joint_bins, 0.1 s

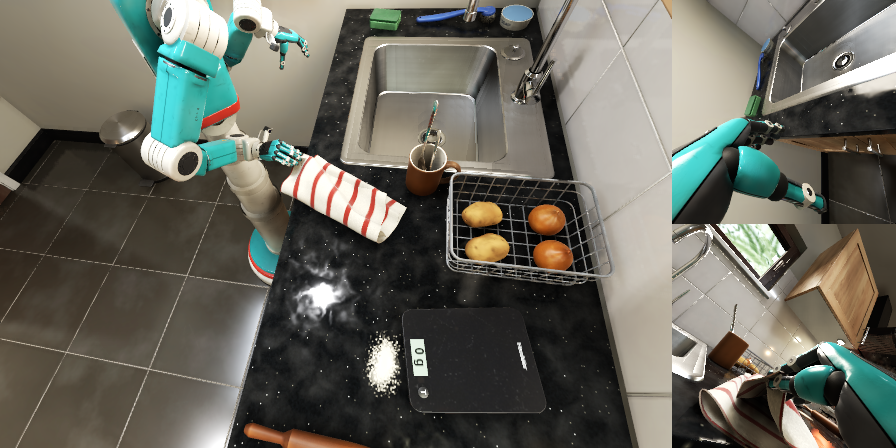R joints -48 15 -22 106 -109 -92 140, 111 -244 57, 61 -64 -46, 11 -51 85, 0, tips 9 29 83, 15 33 83, 2 34 84, -9 28 81, -18 30 72. L joints 17 -3 -53 128 -21 -115 42, 253 -25 129, 0 0 -100, -100 0 0, 63, tips 10 8 81, 14 -69 82, 3 -70 83, -8 -70 80, -19 -69 68. Torso joints 449. Camera -58 -731 625, 21 43 -88, 81 -58 -9

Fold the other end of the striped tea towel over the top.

129 130 126 122 125 130 125 2 128 128 128 128 128 128 128 128 128 128 128 128 128 128 128 128 128 128 128 128 128 128 255 128 128 128 128 128 128 128 128 128 128 128 128 128 128 128 128
